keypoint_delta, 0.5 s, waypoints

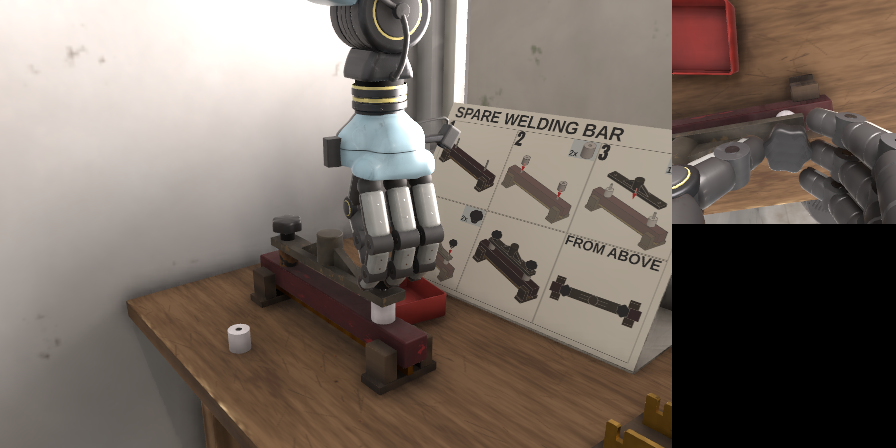R 44 285 677, 0 100 0, 38 0 -92, 35, tips 0 -28 174, 30 27 177, 0 31 178, -30 26 177. Camera 426, -1 33 94, 100 3 0

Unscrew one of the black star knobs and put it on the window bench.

R501499501480501456517501541t500510497i500494499m500487497r500493499
